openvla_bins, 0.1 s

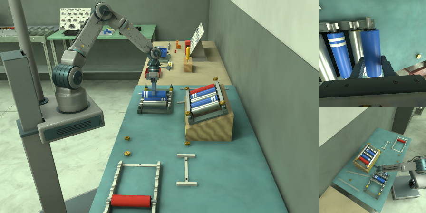R -32 -77 1623, 0 99 11, -9 11 -99, 39. Base. Camera 1637, -3 -89 -46

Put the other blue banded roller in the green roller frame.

129 120 145 127 128 128 69 128 128 128
